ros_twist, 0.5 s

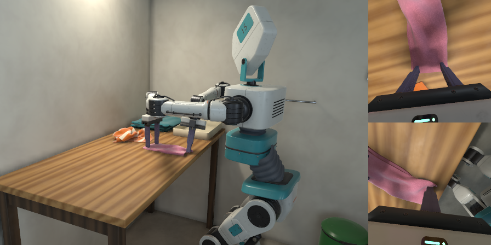R 347 77 818, 0 25 -97, -92 -37 -9, 0. L 560 120 819, -1 0 -100, -7 100 0, 70. Base. Camera -400 1242 1290, 54 -81 -23, -82 -56 4

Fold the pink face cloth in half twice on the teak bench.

right_twist: {linear: {x: 0.002, y: -0.012, z: 0.001}, angular: {x: 0.00, y: 0.01, z: 0.01}}
right_gripper: {position: 0.000}
left_twist: {linear: {x: 0.001, y: -0.010, z: -0.001}, angular: {x: 0.00, y: -0.01, z: 0.02}}
left_gripper: {position: 0.070}
cmd_vel: {linear: {x: 0.000, y: 0.000}, angular: {z: 0.000}}
